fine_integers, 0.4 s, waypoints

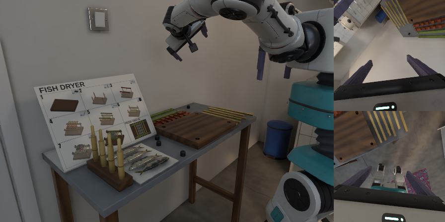R 303 38 261, 0 0 -100, 0 -100 0, 128. L 396 381 387, 78 -53 -33, 19 70 -68, 128. Base. Camera -481 731 412, 92 -25 -31, -27 -96 0
30259,3755,26128,-31405,0,10,12800,39629,38099,38696,-2095,20097,-9295,12800,0,0,0

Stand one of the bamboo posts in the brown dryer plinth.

30258,3757,26134,-31415,1,0,12800,39210,51550,36874,-10455,16158,-10657,12800,0,-3,-2
